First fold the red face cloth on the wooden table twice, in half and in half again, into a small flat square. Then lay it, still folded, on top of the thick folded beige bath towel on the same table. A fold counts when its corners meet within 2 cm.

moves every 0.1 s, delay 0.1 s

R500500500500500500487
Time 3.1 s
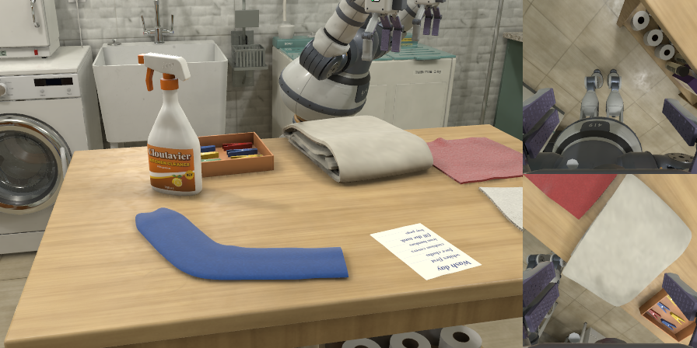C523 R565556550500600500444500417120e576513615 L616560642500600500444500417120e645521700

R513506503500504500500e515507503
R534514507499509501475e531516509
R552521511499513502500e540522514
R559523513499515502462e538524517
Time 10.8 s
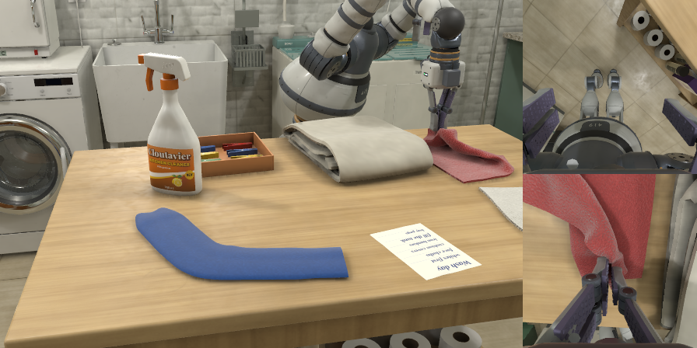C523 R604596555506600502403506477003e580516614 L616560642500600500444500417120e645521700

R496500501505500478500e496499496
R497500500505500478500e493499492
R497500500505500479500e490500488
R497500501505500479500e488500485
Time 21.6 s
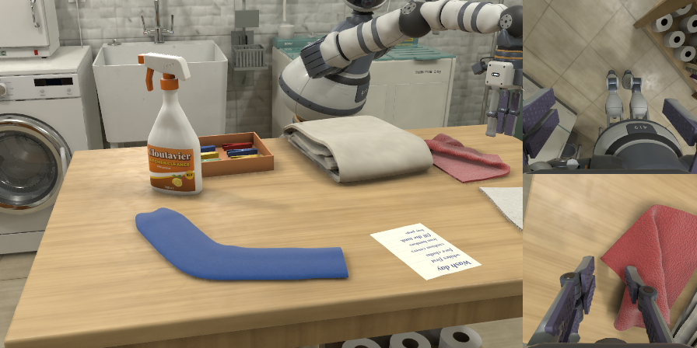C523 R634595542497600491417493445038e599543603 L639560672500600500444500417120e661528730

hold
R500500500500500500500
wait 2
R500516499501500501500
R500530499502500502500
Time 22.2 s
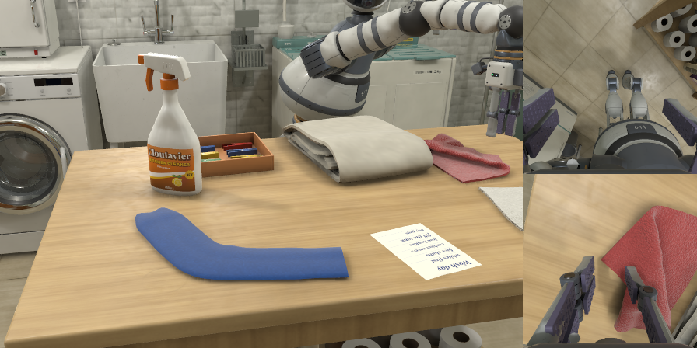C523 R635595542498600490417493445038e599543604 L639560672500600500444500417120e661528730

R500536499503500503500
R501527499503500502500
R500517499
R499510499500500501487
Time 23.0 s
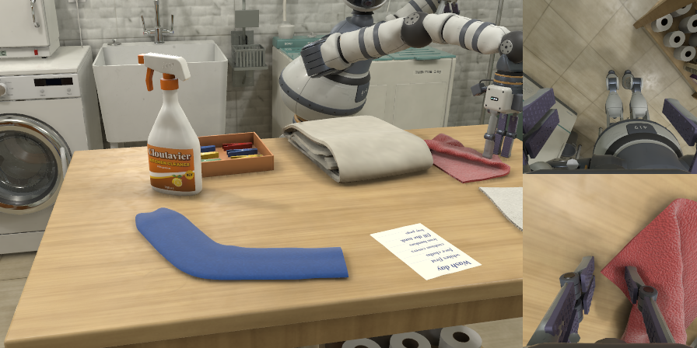C523 R634608541495600495417493445038e600549600 L639560672500600500444500417120e661528730

R493504495
R495503497
R496503497
R496503497
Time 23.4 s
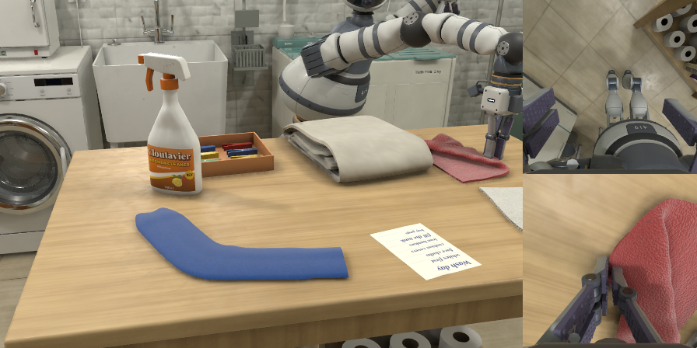C523 R632608540495600495417492445003e599549600 L639560672500600500444500417120e661528730

hold
hold
hold
R496490496498500498500
R493478493497500497500e497486507
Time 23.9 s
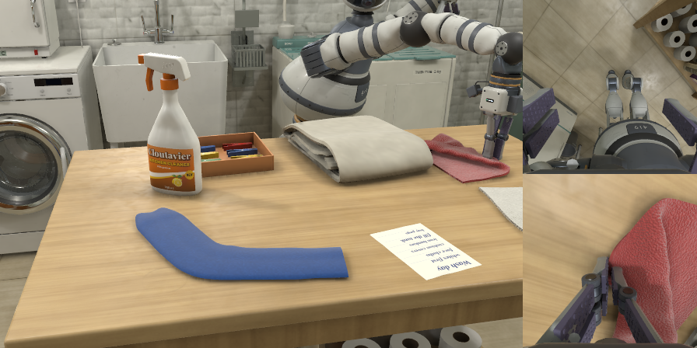C523 R631608539495600494417492445003e599548600 L639560672500600500444500417120e661528730

R490469489496498496500
R488469487497496497500
R485473481496493498500
R482478478495490499500
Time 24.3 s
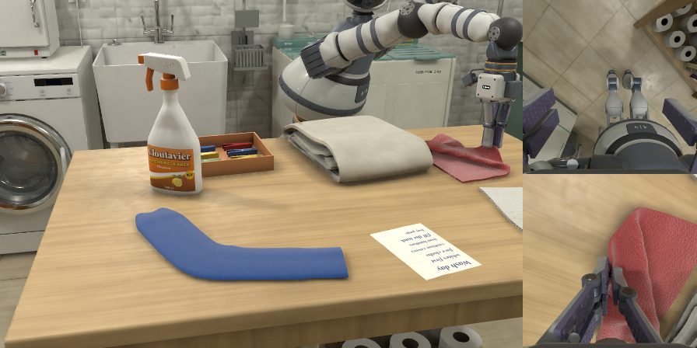C523 R628599536499600490418494443003e597543601 L639560672500600500444500417120e661528730

R479487476495487499500
R478494474495486500500
R478503473496486501500
R479509473496487502500
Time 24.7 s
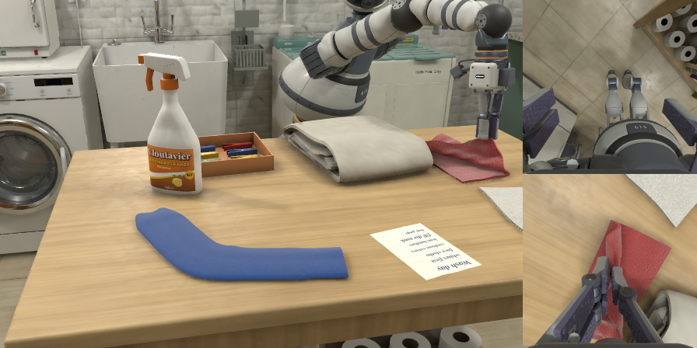C523 R621593528502599485426492433003e592539597 L639560672500600500444500417120e661528730

R479515475496488502500
R481516477496490501500
R488512485
R495506493
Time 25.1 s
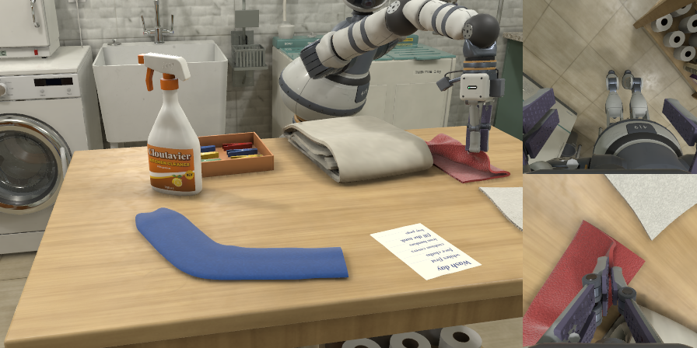C523 R613596518503598481439487422002e587541592 L639560672500600500444500417120e661528730

hold
hold
hold
R493504490500499496500
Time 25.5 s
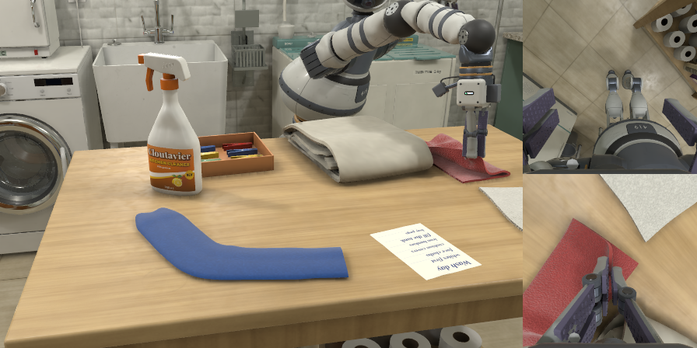C523 R611599515504598480441486420002e587541591 L639560672500600500444500417120e661528730

R486510481500498492500
R483516477500498492500
R487519482e490511485
R494514491e498509493
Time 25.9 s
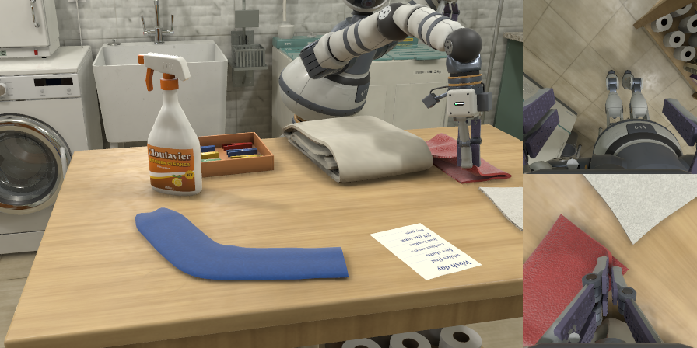C523 R606603509512597481442491419002e582542586 L638560671500600500444500417120e661528730

Re501503499
R499501500
hold
hold
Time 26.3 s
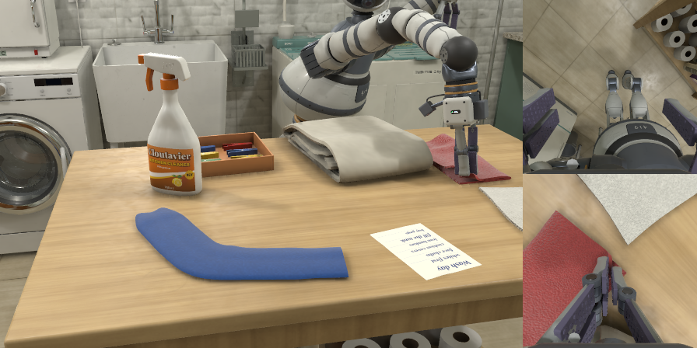C523 R605605507512597480442491419002e581544584 L639560672500600500444500417120e661528730

R500499499500500499519
hold
R499498499
R499498499
R499497498
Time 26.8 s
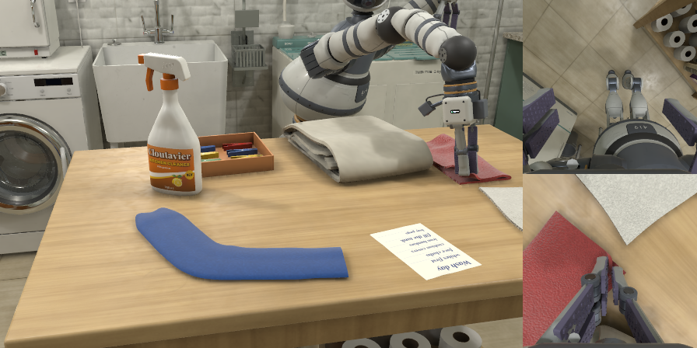C523 R605605507513597480442491419010e581544584 L639560672500600500444500417120e661528730

R499494499500499501506
R501480503498498502500
R503466509497496504503
R503466516500491506500
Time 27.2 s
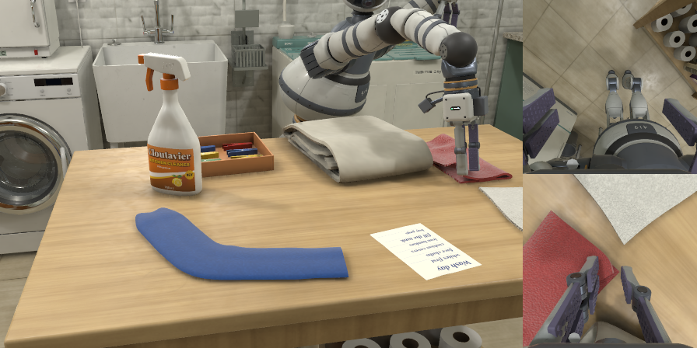C523 R605602507512597480443490419028e580543584 L639560671500600500444500417120e661528730

R502479521504487509500
R501490523507483509500
R502494526507482509505
R501496531505480507500e510485521
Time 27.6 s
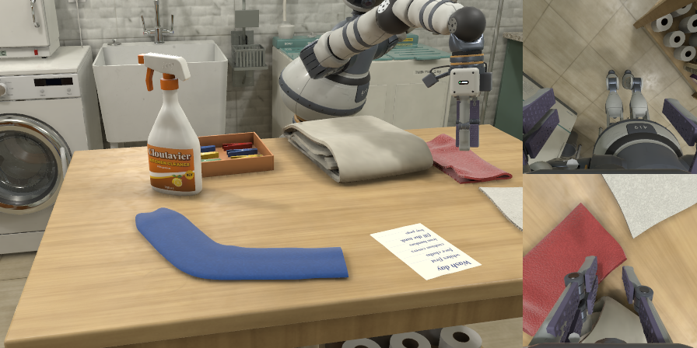C523 R606592514506598483457487411031e582539588 L639560671500600500444500417120e661528730

R500498535502480505503e514476533
R499500539500479504500
R498501541500479504500
R498501544500479503500
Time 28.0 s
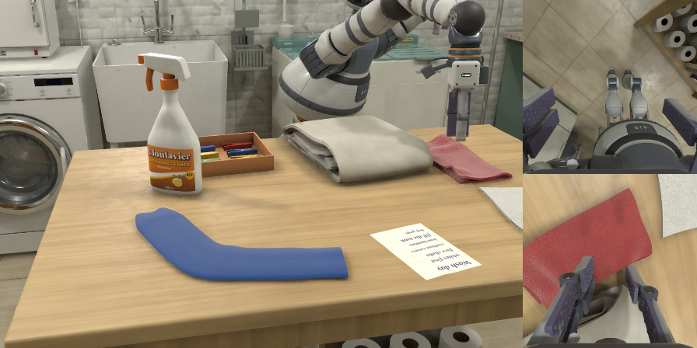C523 R606591527503599487483488402039e586530599 L639560671500600500444500417120e661528730

R497501547500479503505
R495502552499479503500
R493503552499481502500
R494502537500487502500
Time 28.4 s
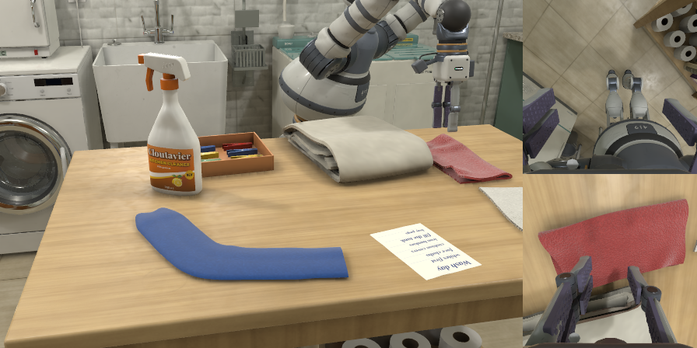C523 R605591544503599486511486402045e586520616 L639560671500600500444500417120e661528730

R497501517
hold
hold
hold
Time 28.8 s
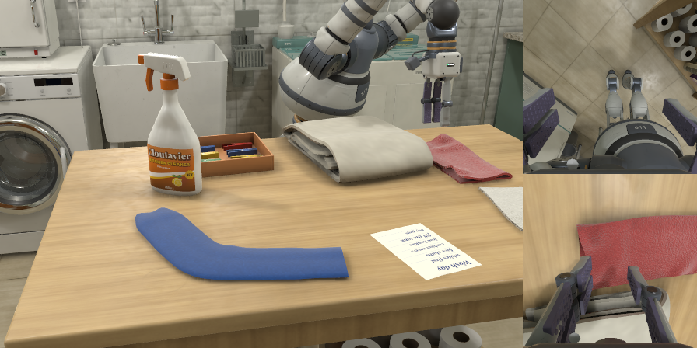C523 R603592553503599486522485404045e585516624 L639560671500600500444500417120e661528730

R513507512505500501470
R525514522509500502500e514512498
R529523524509500502500e518515499
R522526518506500501500e516514499
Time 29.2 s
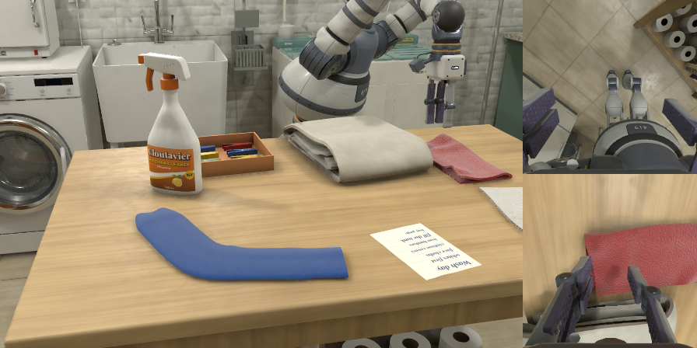C523 R608594557502600491522491403045e587518624 L638560672500600500444500417120e661528730

R515523511
R511518507
R510511505
R510508505
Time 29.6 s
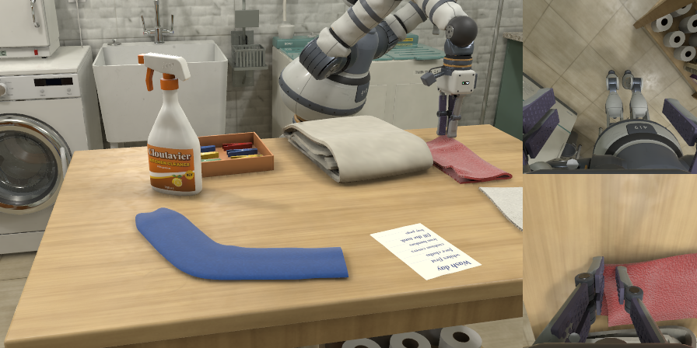C523 R615603562500600497522497403014e592522624 L639560671500600500444500417120e661528730

R511507505
R511507505
R508503503
R504497501500500500509
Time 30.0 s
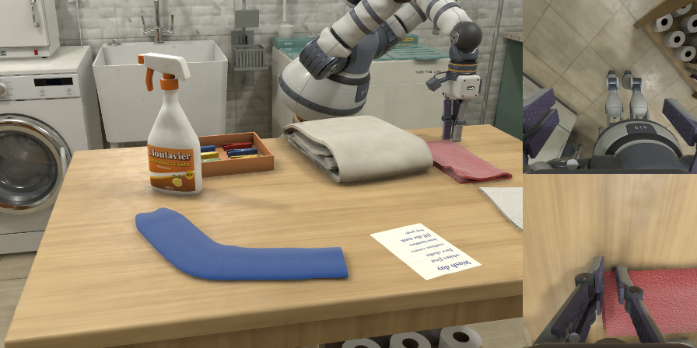C523 R619606564501600497522497403014e594524624 L639560672500600500444500417120e661528730

R498483496498500499500
R492472491497500499521
R482471486495500499500
R473479482495500499529
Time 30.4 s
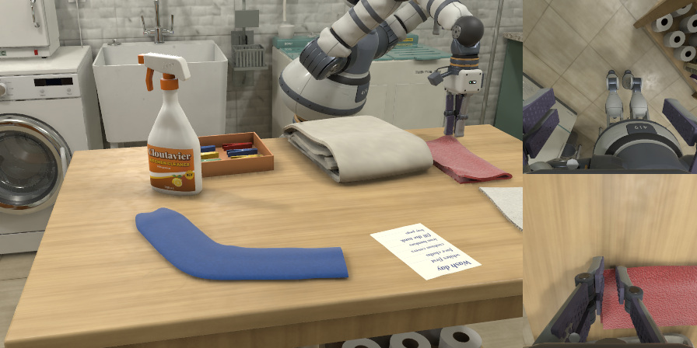C523 R619601563501600495522494403016e593522625 L639560671500600500444500417120e661528730

R466488481495500499500e486488500
R464493482495500499500
R476497489
R489499495498500500500
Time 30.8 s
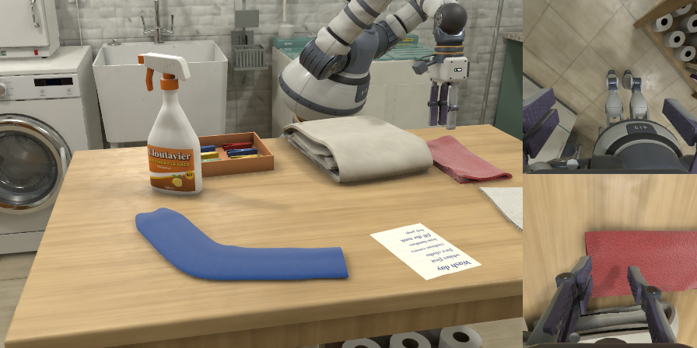C523 R607595556503599488522488403045e587517625 L639560671500600500444500417120e661528730

hold
hold
hold
R494514510e504501507
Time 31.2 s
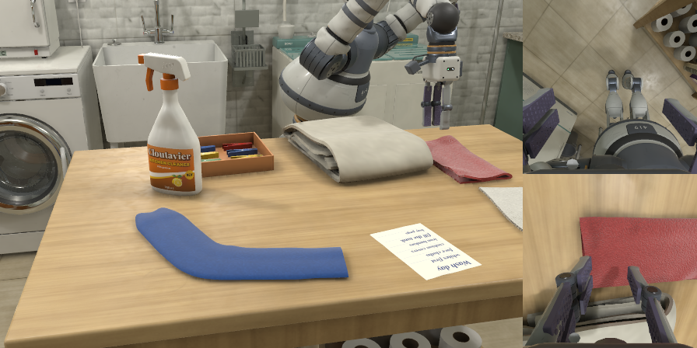C523 R604594555503599486522486403045e586516625 L639560672500600500444500417120e661528730

R490528518e507503511
R491534517e507504507
R496529508e506505498
R499519501e504505495
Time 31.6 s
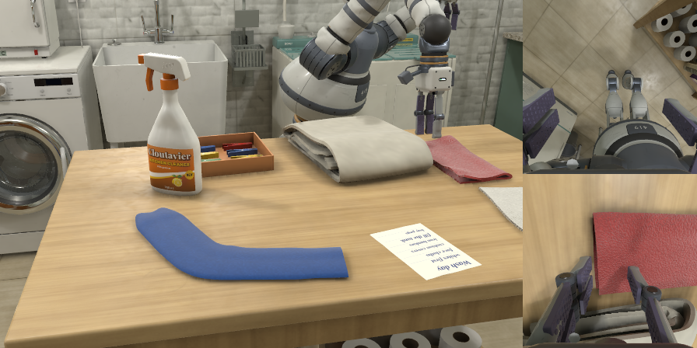C523 R602603560503599486522486403045e588517628 L639560672500600500444500417120e661528730

R500511499501500500484
R501504497
R502503494500500500470
R502503490
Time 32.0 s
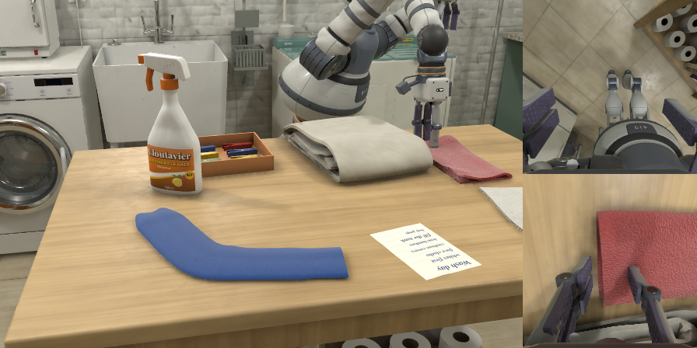C523 R601607560503599487522487403045e589518626 L639560672500600500444500417120e661528730

R503503489499500500460
R502502491500500500490
R502503494501500500495
R501503494
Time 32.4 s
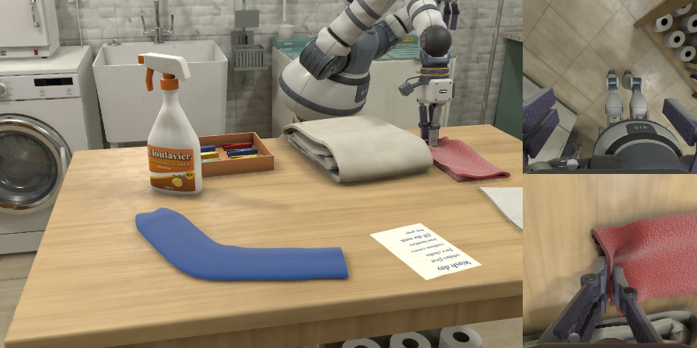C523 R602607557503599486522486403005e589519623 L639560672500600500444500417120e661528730

R501503495
hold
hold
R500503500500500500500
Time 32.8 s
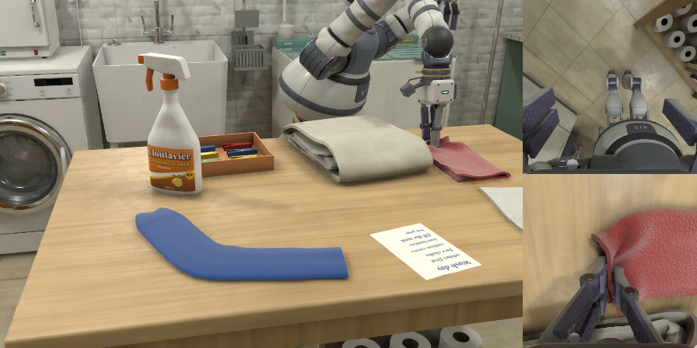C523 R602607555503599487522486403006e589520621 L639560672500600500444500417120e661528730

hold
hold
hold
hold
R501486495504500501500
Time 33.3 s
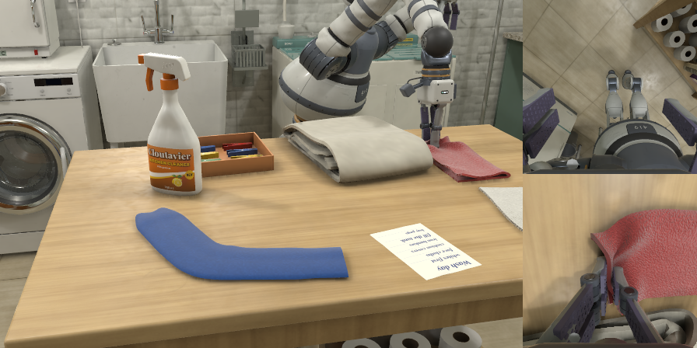C523 R602608555503599486522486404005e589520622 L639560672500600500444500417120e661528730

R503469488507500502500
R504458480506500502500
R505460474503501501500
R507466467
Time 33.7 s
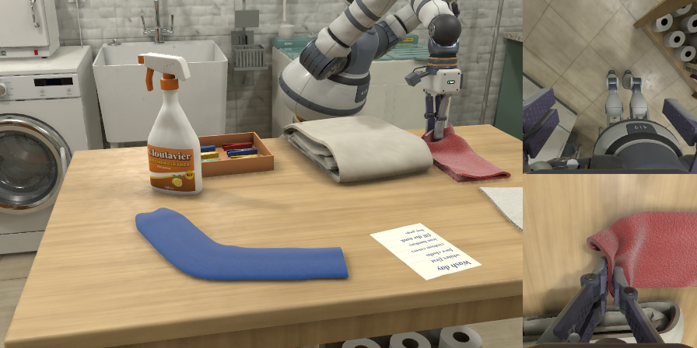C523 R603598551501600492523492403005e587520618 L639560671500600500444500417120e661528730

R508474460
R508490457
R508504454
R508517456498500498500
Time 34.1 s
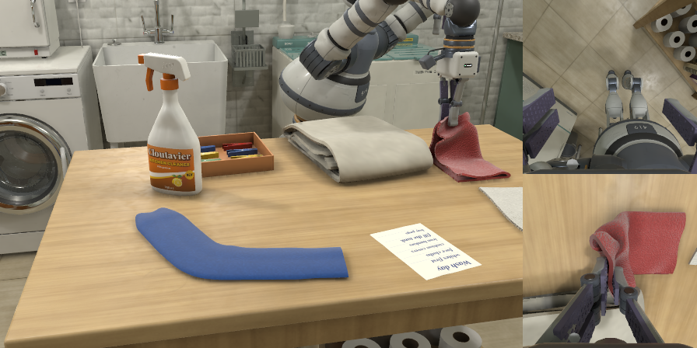C523 R606588537501600494522494403005e585525605 L639560672500600500444500417120e661528730

R508522459497500498500
R505517473497500498500
hold
hold
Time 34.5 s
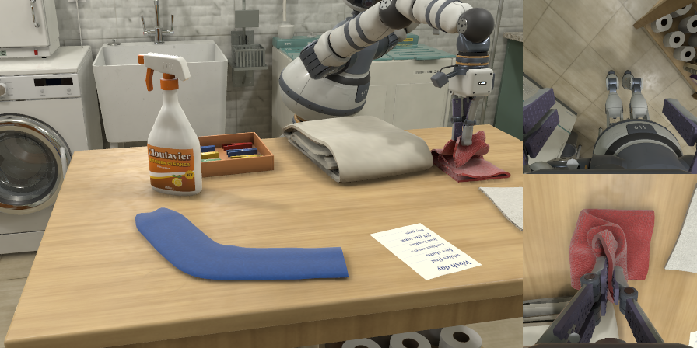C523 R609595523502600492522492403005e584537591 L639560671500600500444500417120e661528730

hold
hold
hold
R498488507501500500500
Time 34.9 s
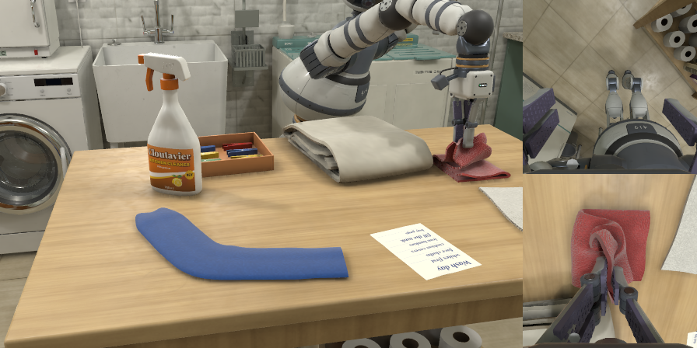C523 R609595522503600491522490403005e583537591 L639560672500600500444500417120e661528730

R497477516502500501500e501486512
R495471524502500501500e502478521
R494475528e503476526
R492481532
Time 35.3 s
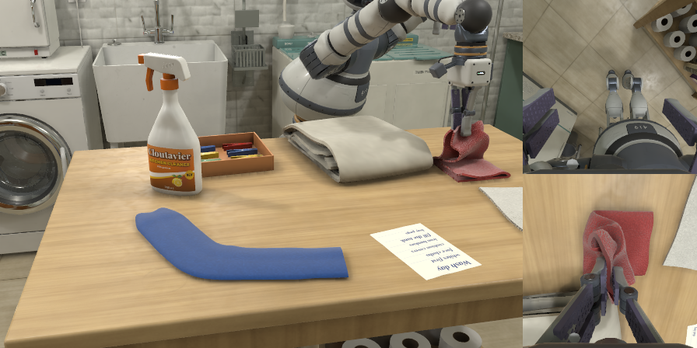C523 R608588527503600492522491403005e584532595 L639560672500600500444500417120e661528730

R491487535
R491499535
R492509533
R495510522502501501500
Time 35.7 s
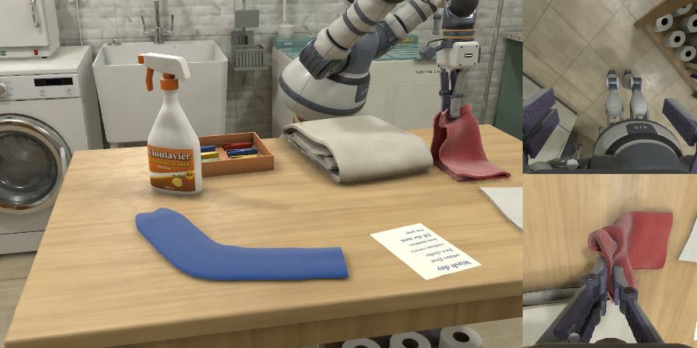C523 R605583539503600492522491403005e584521609 L639560672500600500444500417120e661528730

hold
hold
R500501500
hold
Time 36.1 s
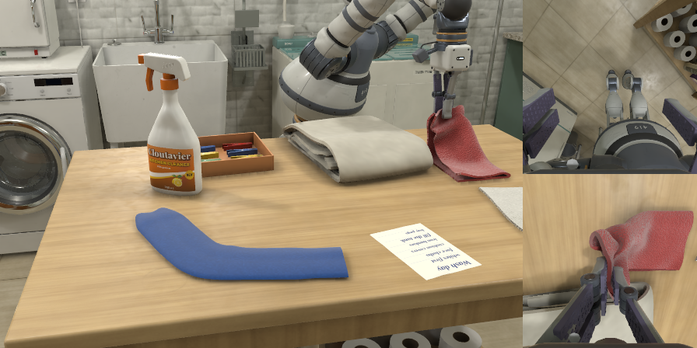C523 R604586545502600493522493403005e585519613 L639560671500600500444500417120e661528730

R500507498501500500500
R501517493502500501500
R503524485503500501500
R505520477
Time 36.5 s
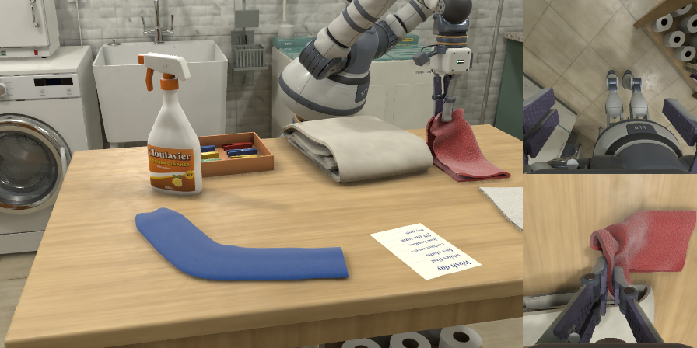C523 R604587545502600494522494403005e585521611 L639560672500600500444500417120e661528730

R506512471501500500500
R506506468
R507504466
R507504466498500498500
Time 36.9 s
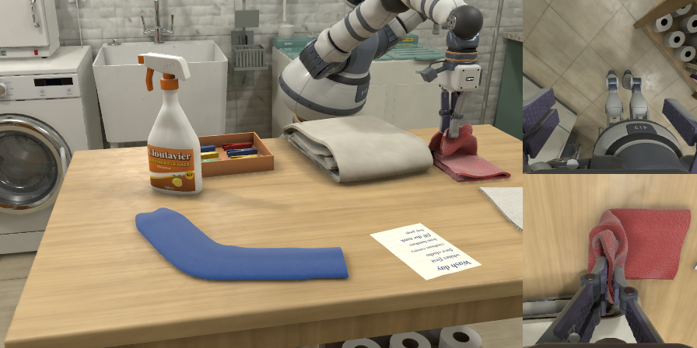C523 R606594534500600497522497403005e585529600 L639560672500600500444500417120e661528730

R505504473
R503502485
R501500495
hold
